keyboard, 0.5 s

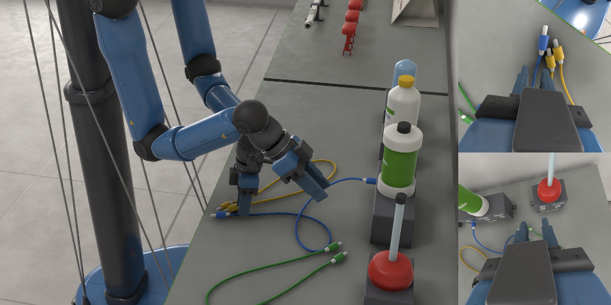R 167 854 1114, 66 73 -17, -25 0 -97, 30. L 0 1071 1334, -13 99 0, -6 0 100, 28. Base. Camera 1909, -2 56 83, 100 3 0

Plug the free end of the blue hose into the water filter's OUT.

L> d1 f24 w1 l2
